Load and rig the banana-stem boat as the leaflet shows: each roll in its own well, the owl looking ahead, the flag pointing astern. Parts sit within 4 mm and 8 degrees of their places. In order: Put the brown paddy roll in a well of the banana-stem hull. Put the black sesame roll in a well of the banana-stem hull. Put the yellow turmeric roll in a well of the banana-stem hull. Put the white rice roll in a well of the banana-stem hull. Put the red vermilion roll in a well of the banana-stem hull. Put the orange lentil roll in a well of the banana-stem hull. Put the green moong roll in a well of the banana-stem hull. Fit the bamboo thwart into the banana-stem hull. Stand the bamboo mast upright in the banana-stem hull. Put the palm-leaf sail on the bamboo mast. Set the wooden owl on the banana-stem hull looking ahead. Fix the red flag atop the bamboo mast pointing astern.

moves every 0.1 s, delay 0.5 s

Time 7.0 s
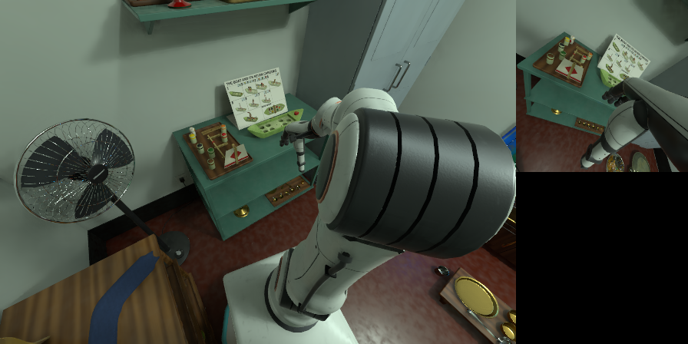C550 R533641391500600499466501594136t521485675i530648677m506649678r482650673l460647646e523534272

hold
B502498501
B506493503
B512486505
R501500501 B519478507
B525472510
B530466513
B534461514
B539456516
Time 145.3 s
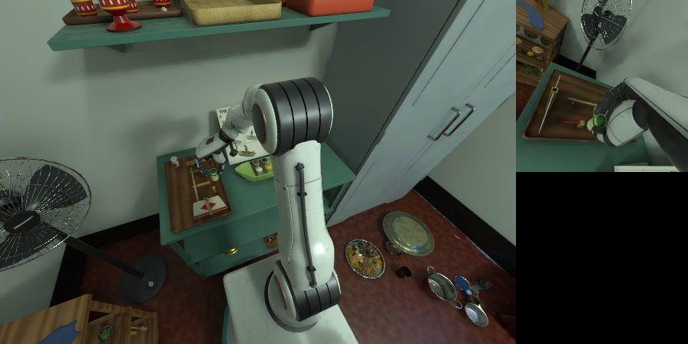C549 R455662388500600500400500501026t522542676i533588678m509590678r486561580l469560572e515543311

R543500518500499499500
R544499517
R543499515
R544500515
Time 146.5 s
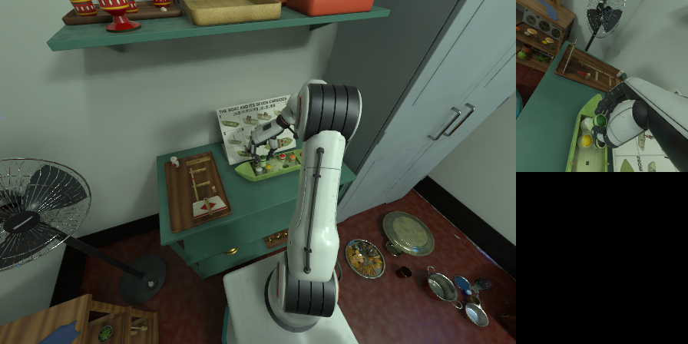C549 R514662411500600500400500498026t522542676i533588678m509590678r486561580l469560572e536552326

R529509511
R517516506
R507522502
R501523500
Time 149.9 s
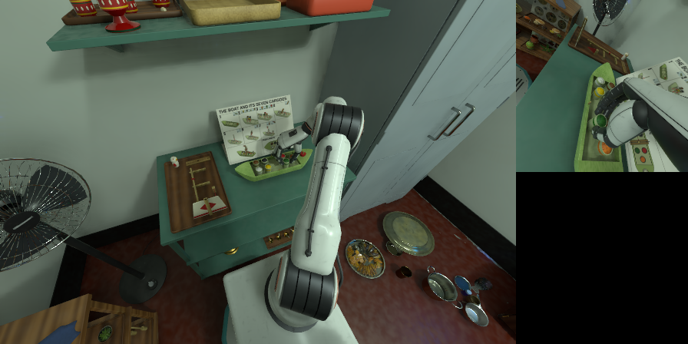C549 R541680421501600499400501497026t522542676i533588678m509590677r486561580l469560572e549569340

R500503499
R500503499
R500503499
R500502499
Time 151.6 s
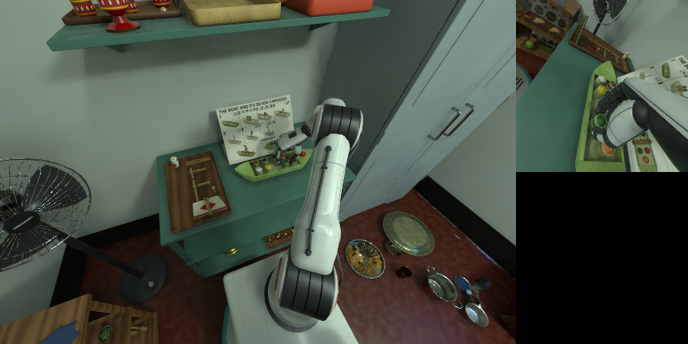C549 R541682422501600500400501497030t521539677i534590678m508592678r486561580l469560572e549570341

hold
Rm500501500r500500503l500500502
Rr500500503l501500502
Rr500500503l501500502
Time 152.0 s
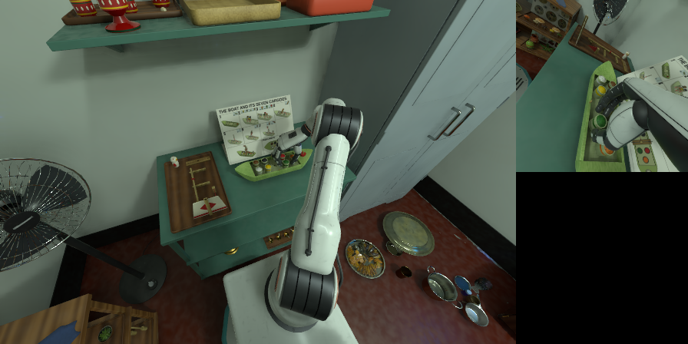C549 R541682422501600500400501497041t521535677i534597678m508597678r486558584l469557576e549570341

Rr500500503l501500502
Rl500500502
Rl500499502
R500495499
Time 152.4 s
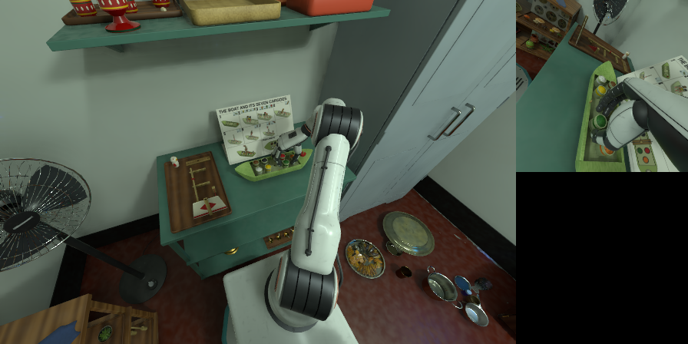C549 R541682422501600500400501497042t521535677i533598678m509598678r486557591l469556582e549570341

R500489499
R500481499
R500475499
R498471499
R496469500
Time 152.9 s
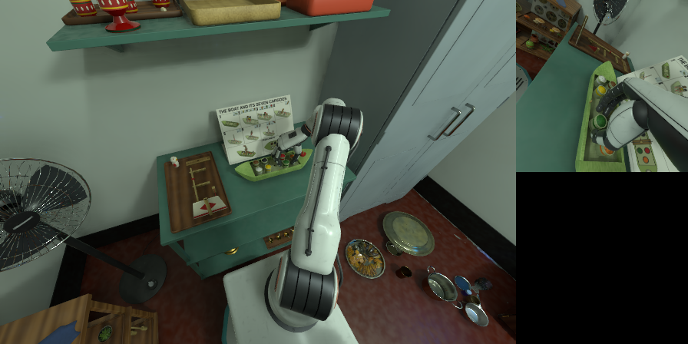C549 R541682422501600499400501497043t521535677i533598678m509598678r486557594l470556584e549570341

R490473499499502500500
R483478499499505500500
R476487497500508500500
R470493497500511500500
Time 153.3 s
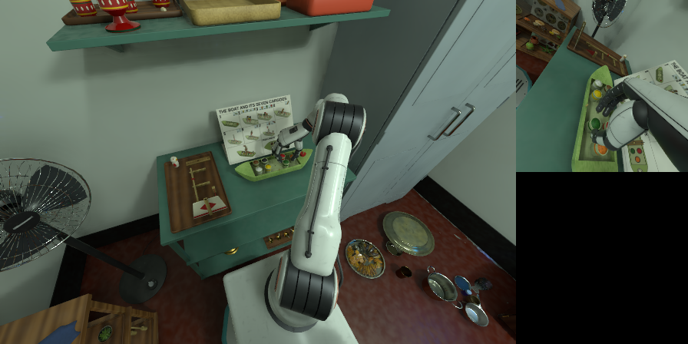C549 R541674422501600500400501497043t521535677i533598678m509598678r486557594l470555585e548567339

R464497497500512500500
R462498496500511500500
R462497496501511501500
R463497498501512501500
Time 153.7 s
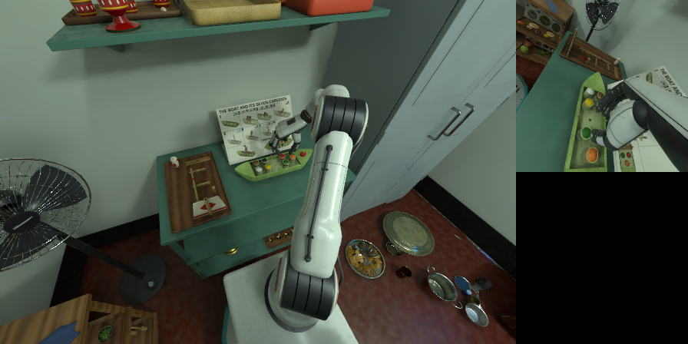C549 R534663421501600499400501504043t521534677i533598678m509598678r486557594l470555585e544560333

R464497498501512500500
R464498497501511500500
R464498496501511501500
R463499497501511501500
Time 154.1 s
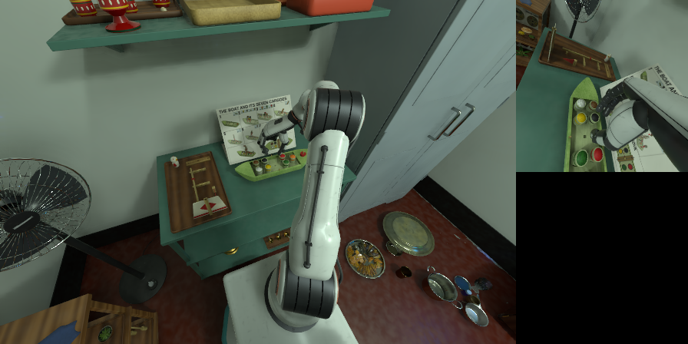C549 R518662420501600498402501522043t521534677i533598678m509598678r486557594l470555585e537553328

R463498498501511500500
R463498498501512500500
R464497498502512501500
R463497497502511501500
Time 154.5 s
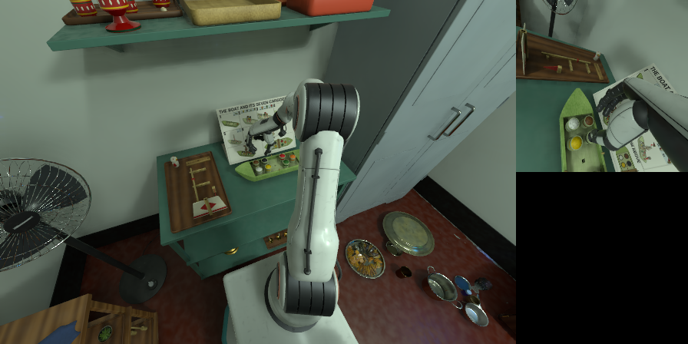C549 R502661420501600498408501538043t521534677i533598678m509598678r486557594l470555585e531549323

R463497497501511500500
R463498497501512500500
R464498498501511500500
R463500501501511500500
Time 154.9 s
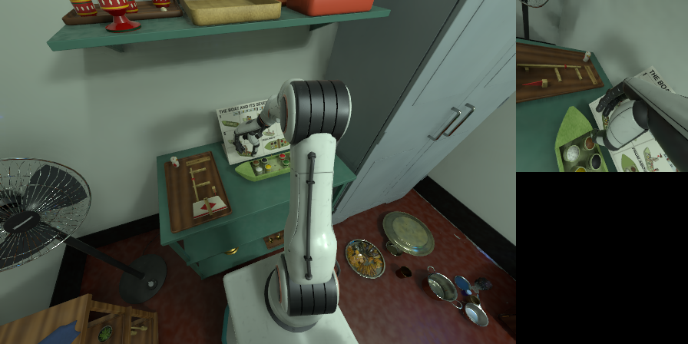C549 R488661419501600498415502552043t521534677i533598678m509598678r486557594l470555585e526546319

R464502504501510500500
R464504505501509501500
R464504507501509501500
R465506508501509500500
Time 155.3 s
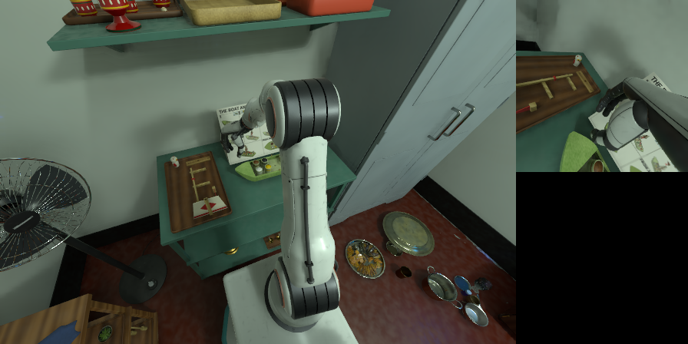C549 R472661418500600498425502566043t521534677i533598678m509598678r486557594l470555585e520544315

R466506509502508500500
R466506509502508500500
R467506509501508500500
R467507510501509500500
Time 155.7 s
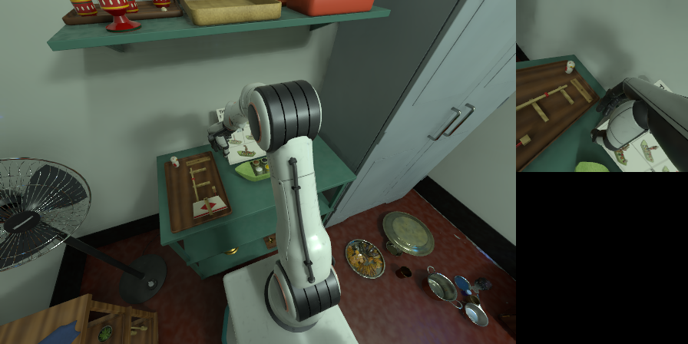C549 R454662421500600498438502578043t521534677i533598678m509598678r486557594l470555585e511547317

R468507511501509500500
R467507511501508500500
R471506510502508500500
R477506508502507500500
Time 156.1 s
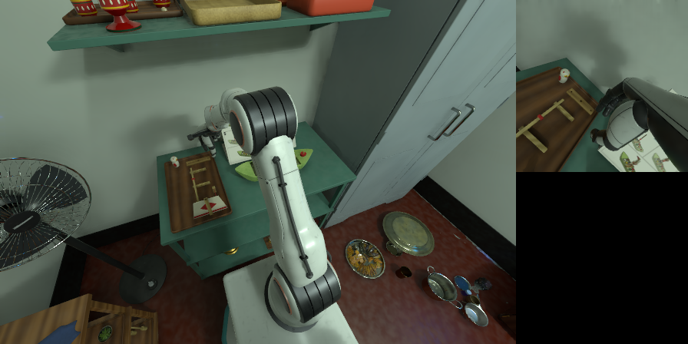C549 R439665425500600498448502585043t521534677i533598678m509598678r486557594l470555585e503552321

R483509507501505500500
R488515507
R492517506
R497515504501500501500
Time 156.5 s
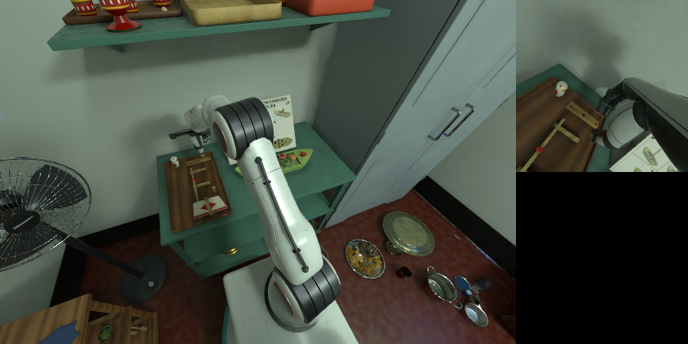C549 R426668429500600498458502591043t521535677i533598678m509598678r486557594l470555585e496558324

R500509502
R502504501
hold
hold
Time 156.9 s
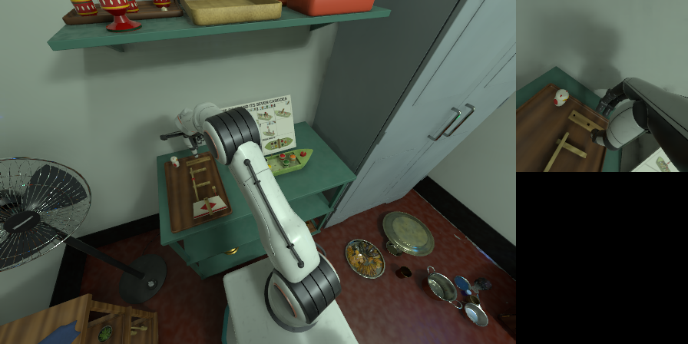C549 R419674433501600498464502593043t521534677i533598678m509598678r486557594l470555585e490565328

hold
hold
hold
R502498500
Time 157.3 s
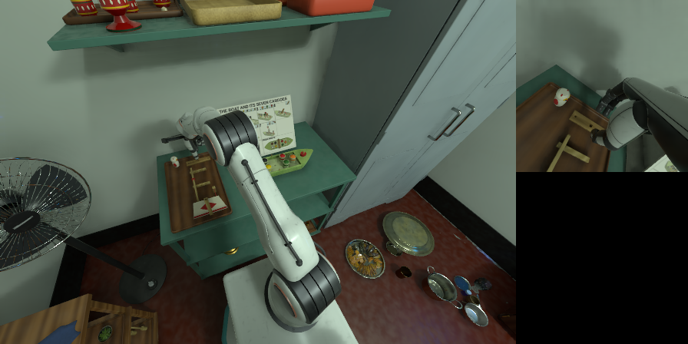C550 R416675431500600499463501593043t521534677i533598678m509598678r486557594l470555585e487565327

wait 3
Rt500499500i500502500m500499499
Rt500488502i499515503m499487492
Rt500471503i495531503m498469469
Rt501463501i494541499m499469448
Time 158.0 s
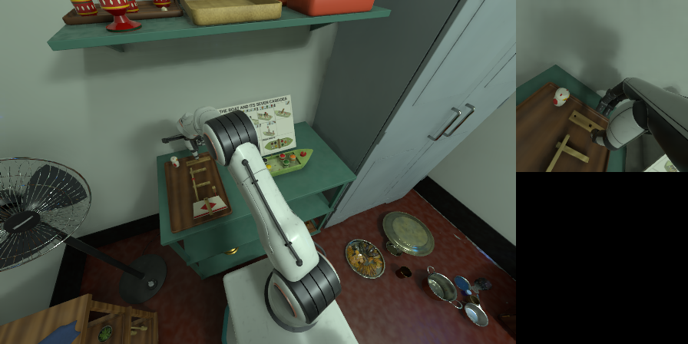C549 R419677434500600499464501593043t521534677i533598678m509598678r486557594l470555585e489568329

Rt500465497i490532495m501483446
Rt500478495i492517495m502495463
Rm501499484
Ri499502499m500498493
hold
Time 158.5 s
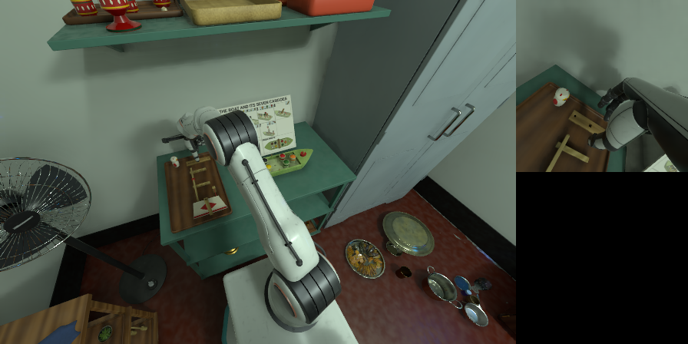C549 R419677434500600499464501593072t521506680i529631681m507567644r486557594l470555585e489568329

hold
hold
hold
hold
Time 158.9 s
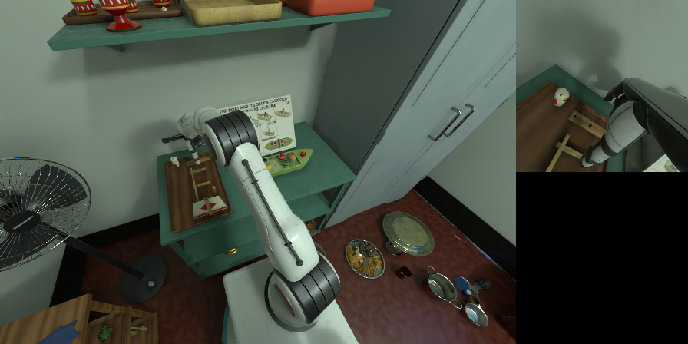C549 R419677434500600499464501593099t521485675i521648676m509562607r486557594l470555585e489568329

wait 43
R501500499t500502501i500497501
R501502499t500513502i500487502
R502504499t500518502i500482502
R502504500i500486501
R501505500t500510500i500489500
R500505500t500511500i500489500
R500505500t500511500i500489500
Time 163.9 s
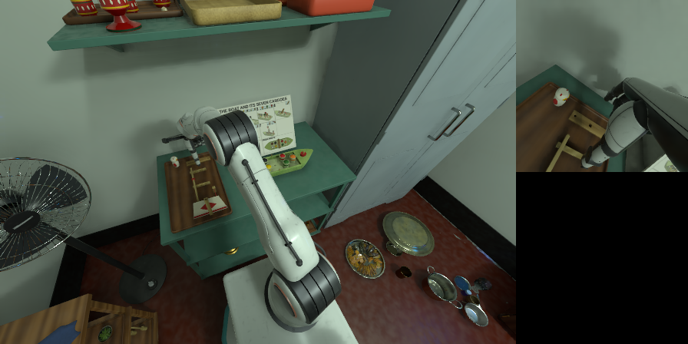C549 R419678434500600499464501593093t521488676i522643677m508561605r486557594l470555585e489568330

R501505500t500510500i500489499
R502506500t500509499i499489492
R502506499t500509496i500488485
R502506499t500509491i502488481
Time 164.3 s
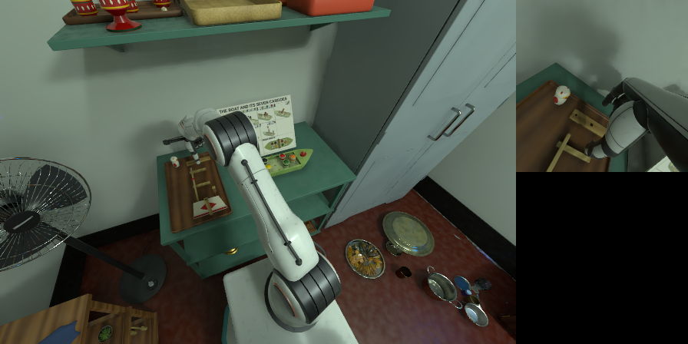C549 R419681434500600499464501593065t521507677i522624678m508561605r486557594l470555585e488570330

R502505499t501510483i502490487
R501505499t501506486i501497494
R501504499t500503491i500498499
R501503500t501504494
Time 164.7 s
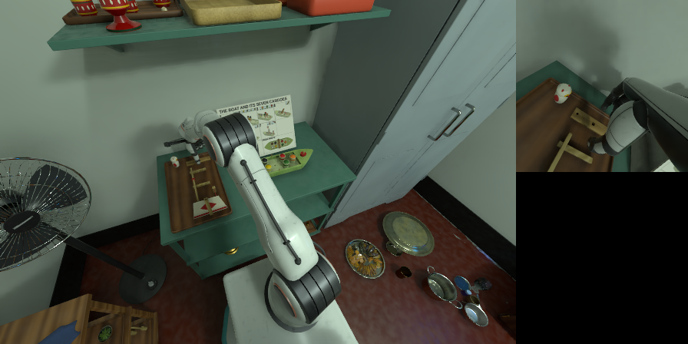C549 R419683434500600499464501593046t521518676i521609673m508561605r486557594l470555585e488570331

R501501500
Rt501503497
Rt500503499
Rt499499501i500498499
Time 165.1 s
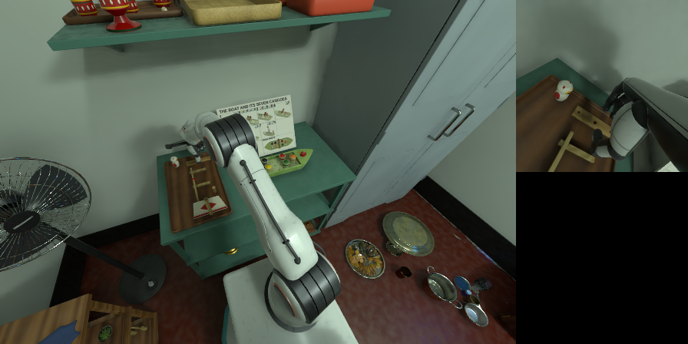C549 R419686434500600499464501593029t522530659i523599657m508561605r486557594l470555585e487572332

Rt500503500
R501501500t501503499i501497499m500500499r500500499l501500499
R501503500t501503499i500499500m500501500r500500501l501500500
R501504499i500499500r500500499
R501504499i499501500r500500501
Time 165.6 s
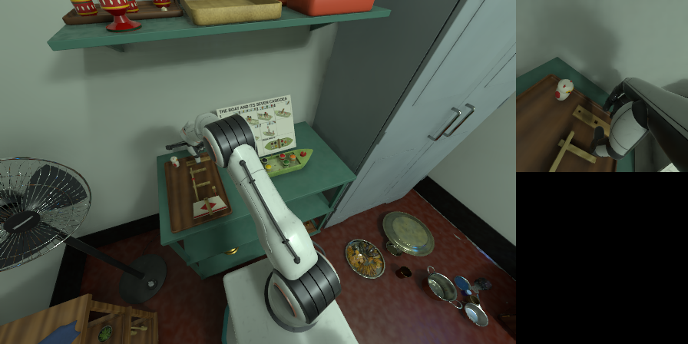C549 R419687434500600499464501593024t523535655i524598657m508561605r486557594l470555585e487572332

R501506499
R501507500m500500501
R501506500
R501505500i500499500
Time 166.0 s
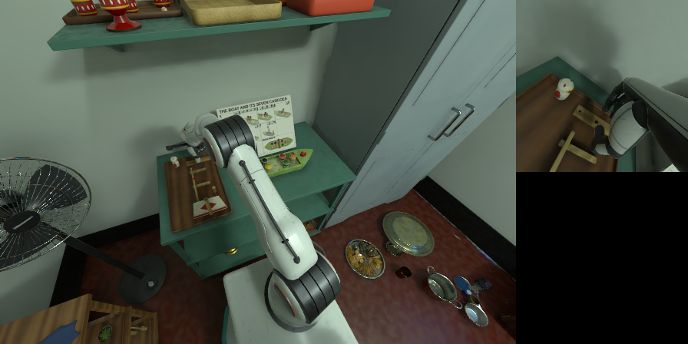C549 R419688434500600499464501593020t524537654i524596656m508562605r486557594l470555584e487573332

R501505500
R501505499
R501505499
R501505500
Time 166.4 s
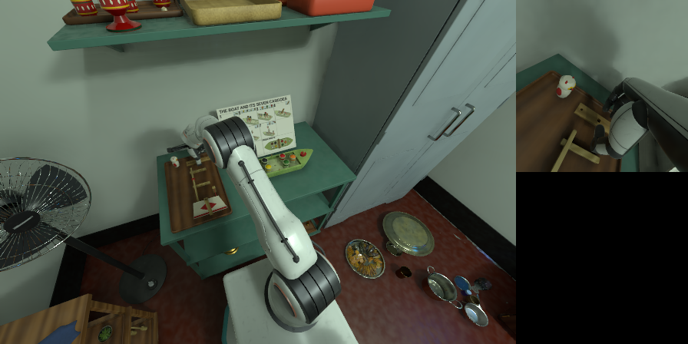C549 R419691434500600499464501593021t524537654i524597656m508562605r486557594l470555585e486575333

R501504500
R502502500
hold
hold
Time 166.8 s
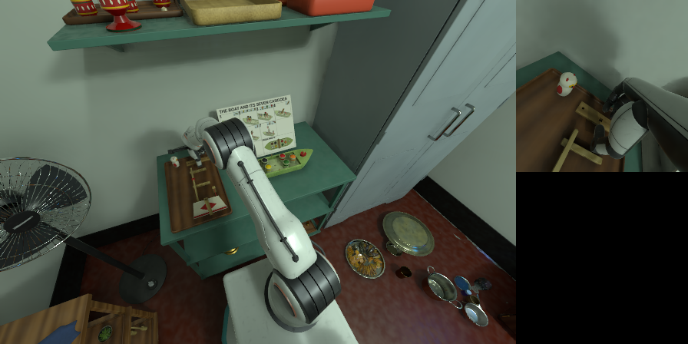C550 R416691431500600499463501593021t524537654i524596656m508562606r486557594l470555585e484573331

hold
hold
R501500499
R501501499
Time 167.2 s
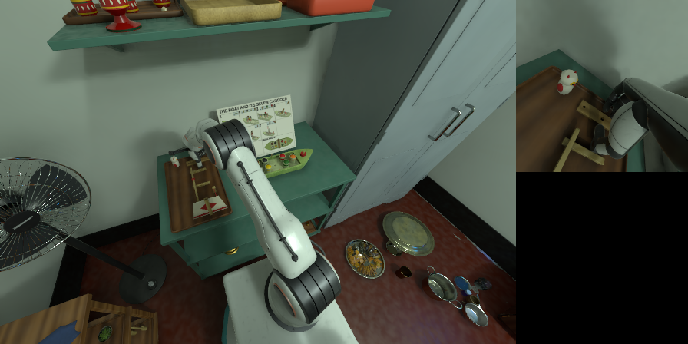C550 R416693431500600499463501593020t524537654i524596656m508562606r486557594l470555585e484574332

hold
R501501499
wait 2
Rt501505500i501496500
hold
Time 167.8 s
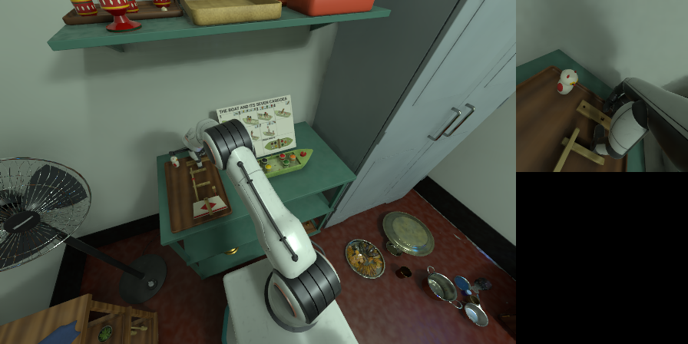C549 R419696435500600500464500593020t524537654i524596656m508562606r486557594l470555585e486577334

Ri500496500
Ri500495500
Rt500501500
Rt500502500i501495500
Rt500502500i501495500
Rt500503500i501495500
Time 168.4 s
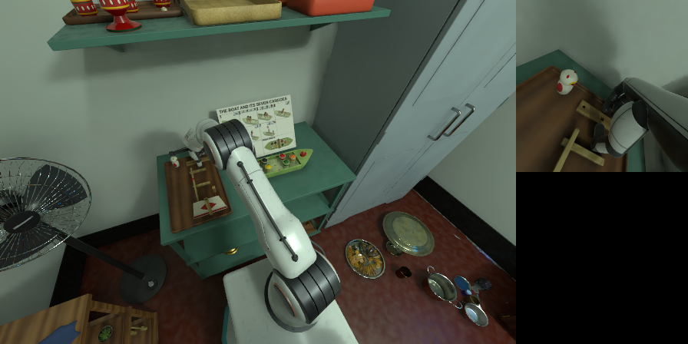C549 R419696435499600500464500593016t524541654i524594656m508562606r486557594l470555585e486577334

Rt500499500i500499499
R501502498t500501499i500498498m500500498r500500497l500501498
Rt500502499i500497498m500499495r500500496l500500496
Rt500503499i500496499r500500496l501500496
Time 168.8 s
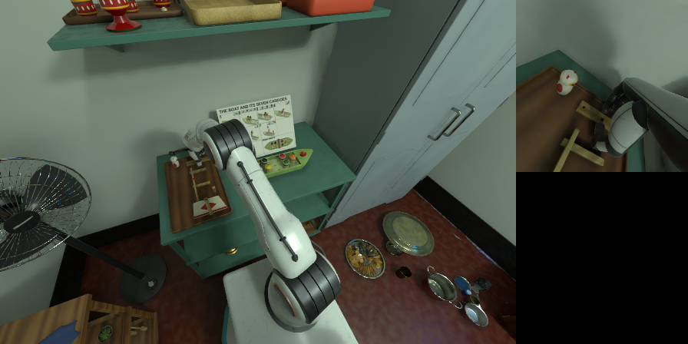C549 R419695435499600500464500593012t525543654i525590657m509562605r486557594l470555585e486577334

Rm500500495r500500496l501501496
Rm500500495r500500496l501501496
Rr500500496
Rm500500496r500501496l500500497
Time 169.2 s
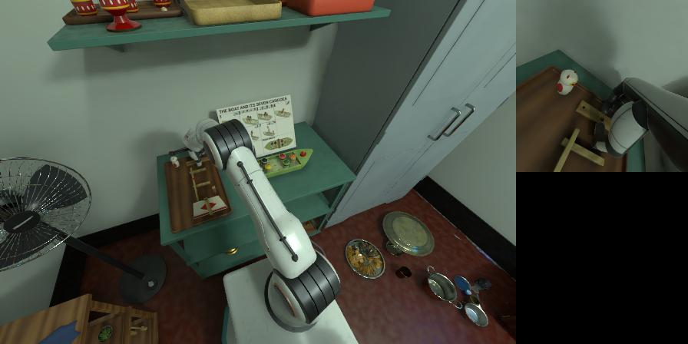C549 R419696435499600500464500593011t524543654i525589656m509562604r486557593l470556583e486577334

Rm500501496r500501496l500501497
hold
Rm500501498r499502498l500501498
hold
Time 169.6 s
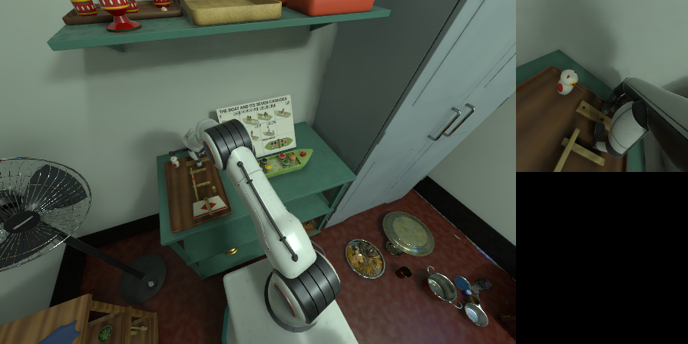C549 R419696435499600500464500593011t524543654i525589656m509561597r486557587l471557578e486577334

hold
R501499498
R501496498
R501493499
R501490500
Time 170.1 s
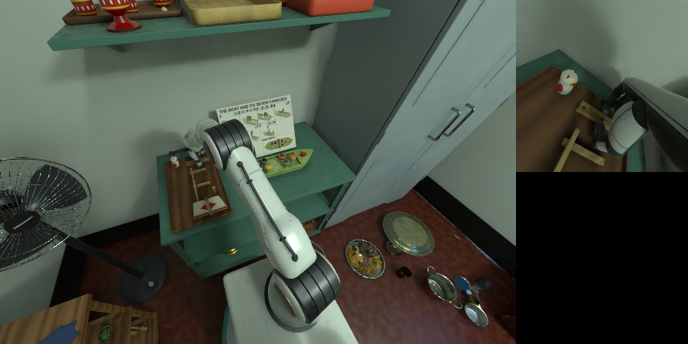C549 R419696435499600500464500593011t524543654i525589656m509563592r486559582l470558574e486577334

R501490500
R501490499t501504499m500501499r500501499l500501500
R501491499
R501490499
R501490500
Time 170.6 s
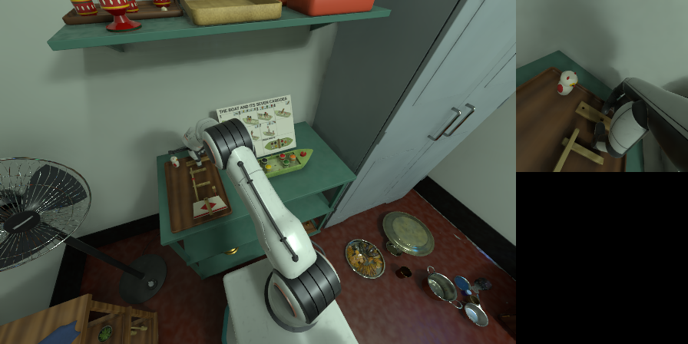C550 R416691431500600499463501593011t524543654i525588656m509563592r486559582l470558574e484573331

R501491500
R501495500
R501498499
hold
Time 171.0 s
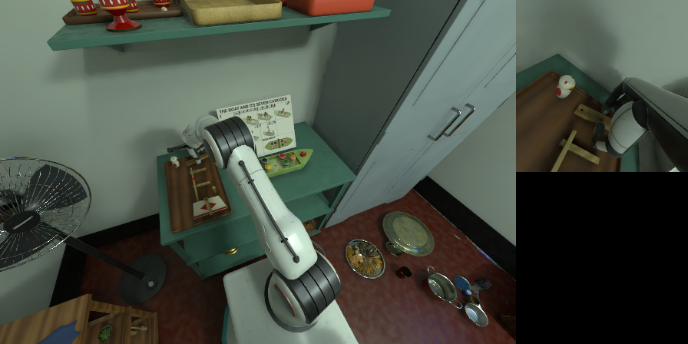C549 R419690434500600499464501593011t525544654i525588656m509563591r486560582l469559574e487574333

hold
R502492499500501500500
R503485497500502500500
R504478496500503500500
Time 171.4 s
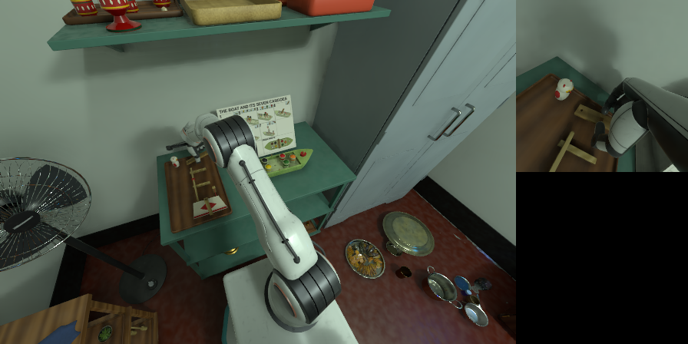C549 R419688434500600499464501593011t525544654i525588656m509564591r486560582l469559574e487573332

R506476494500504500500
R511475492500504500500
R515476491500505500500
R517481491500508499500
R517488491499510499500
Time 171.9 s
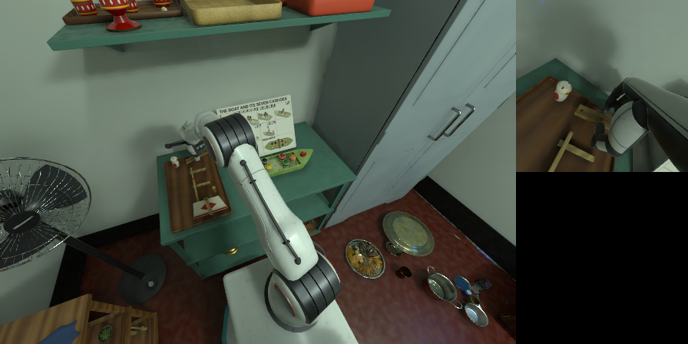C550 R417681430500600499465501594011t525544654i525588656m509564591r486560582l469559574e486568329

R518491490499511500500
R520492490500512500500
R521492489500512499500
R522492488499511499500
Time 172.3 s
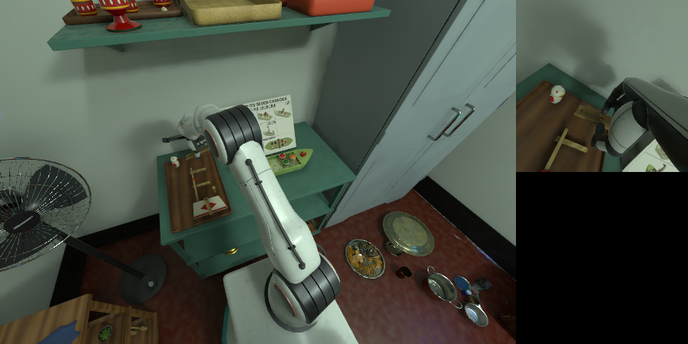C549 R424674431499600500473500596011t525544654i525588656m509564591r486560582l469559574e491563326

R523492488499511499500
R523492488500511499500
R523492488500511499500
R523491488499512499500
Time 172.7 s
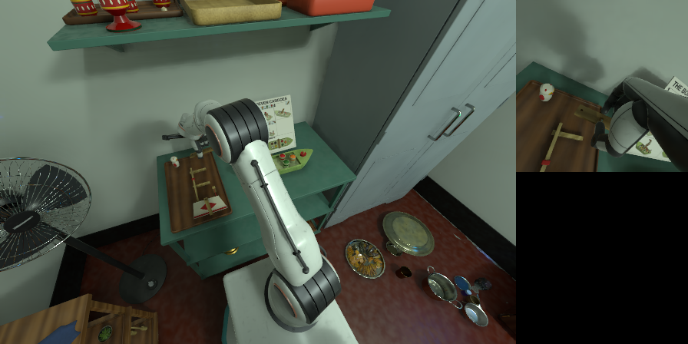C549 R432670426498600500490500599011t525544654i525588656m509564591r486560582l469559574e494557321

R523492489499512499500
R523492489499511499500
R523493489499511499500
R523493489500511499500t500504498
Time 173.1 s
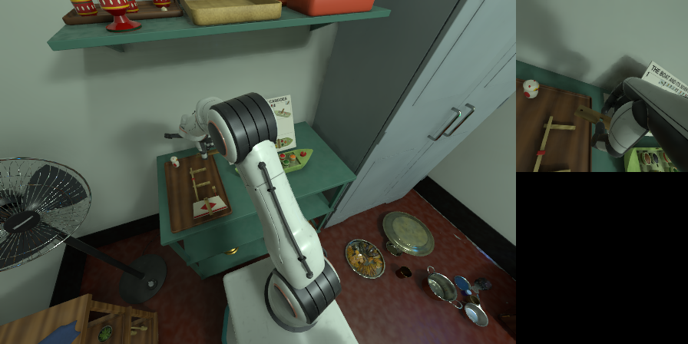C549 R441667422498600500506500600011t525544654i525588656m509564591r486560582l469559574e497552316

R524493489500512499500
R524494490499512499500
R523496492499511499500
R523496494500511499500
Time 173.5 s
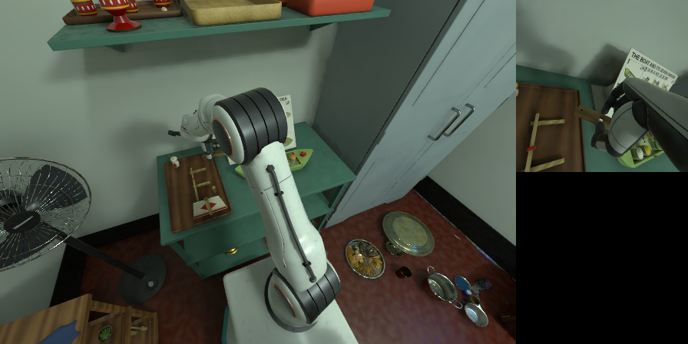C549 R450663417498600500523501597011t525544654i525588656m509564591r486560582l469559574e500548312

R526497495500511500500
R528499497501510501500
R528500499503509502500
R529502500504509503500
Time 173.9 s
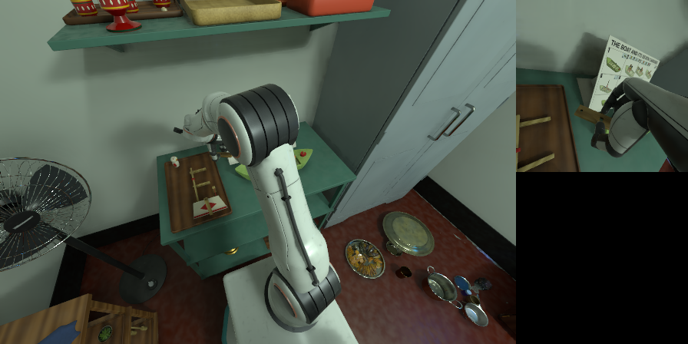C549 R460661413499600500540501592011t525544654i525588656m509564591r486560582l469559574e503545308

R529502502504509503500
R529503503503509502500
R529503504503509502500
R530503504504510502500
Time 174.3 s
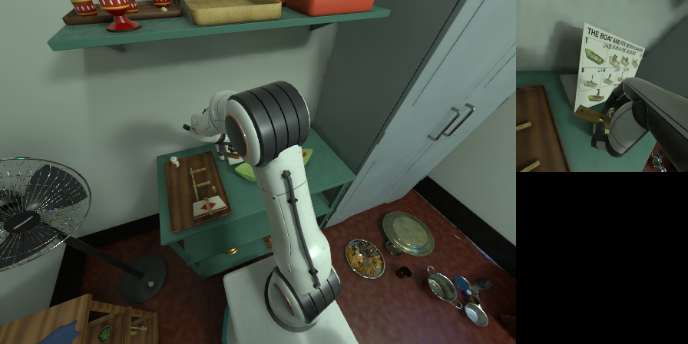C549 R471660412497600502554500584011t525544654i525588656m509564591r486560582l469559574e506543306

R530503505504509502500
R529503505504509503500
R529503504504509503500
R530504503504510502500
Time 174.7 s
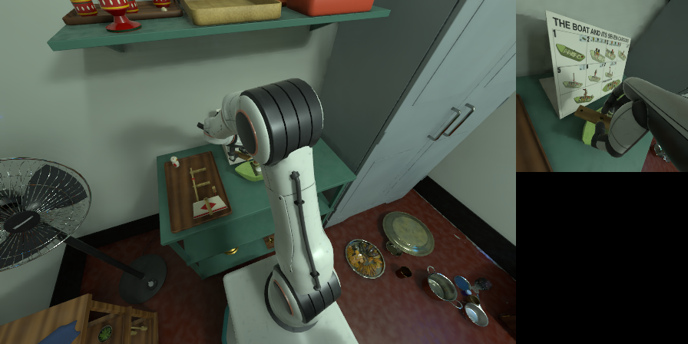C549 R483662413493599508565498576011t525544654i525588656m509564591r486560582l469559574e510541305

R530505503504510502500
R529505503505509502500
R529505503505509502500
R527505504504509503500
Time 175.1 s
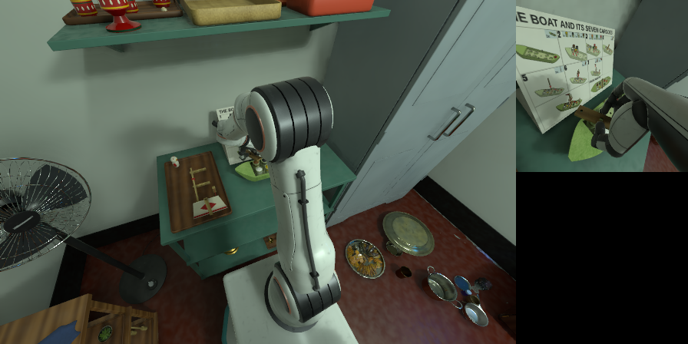C549 R495663416490598515575498566011t525544654i525588656m509564591r486560582l469559574e513541306

R525504504504510503500
R523505503504509502500
R522508504503508501500
R521512506502506501500
